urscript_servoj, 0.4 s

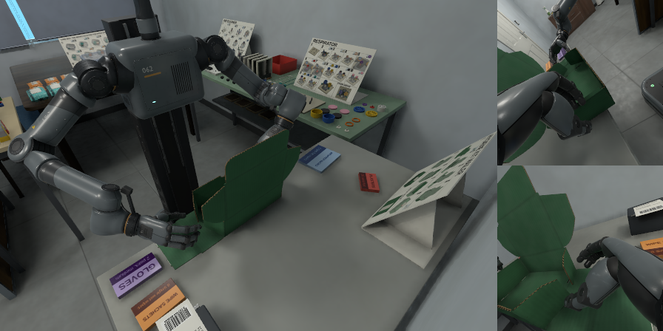R joints -6 58 -14 112 114 -27 2, 503 -198 854, 4 89 -46, 99 2 11, 68, tips 17 4 124, 27 89 125, 6 89 125, -16 89 121. L joints 19 41 -16 118 78 -88 -44, 477 142 894, 1 -2 -100, -2 100 -2, 31, tips 17 -21 123, 25 -67 123, 6 -69 122, -15 -72 121. Torso joints 639. Base. Camera 1012 -361 1458, -62 48 -62, 64 77 -4
servoj([-0.1094, 1.0194, -0.2530, 1.9518, 1.9879, -0.4715, 0.0272]) # right
rq_move(73) # right
set_thumb([0.017, 0.004, 0.124]) # right
set_index([0.027, 0.089, 0.125]) # right
set_middle([0.006, 0.089, 0.125]) # right
set_ring([-0.016, 0.089, 0.121]) # right
servoj([0.3233, 0.7130, -0.2860, 2.0567, 1.3679, -1.5422, -0.7687]) # left
rq_move(173) # left
set_thumb([0.017, -0.021, 0.123]) # left
set_index([0.025, -0.067, 0.123]) # left
set_middle([0.006, -0.069, 0.122]) # left
set_ring([-0.015, -0.072, 0.121]) # left
set_torso([0.639])
set_base([0.000, 0.000, 0.0000])

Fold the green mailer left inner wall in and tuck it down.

servoj([-0.1006, 1.0186, -0.2559, 1.9433, 1.9883, -0.4760, 0.0311]) # right
rq_move(75) # right
set_thumb([0.017, 0.005, 0.124]) # right
servoj([0.3348, 0.7033, -0.3250, 2.0303, 1.3392, -1.5403, -0.7639]) # left
rq_move(146) # left
set_index([0.026, -0.080, 0.126]) # left
set_middle([0.006, -0.076, 0.126]) # left
set_torso([0.637])
set_base([0.000, 0.000, 0.0003])
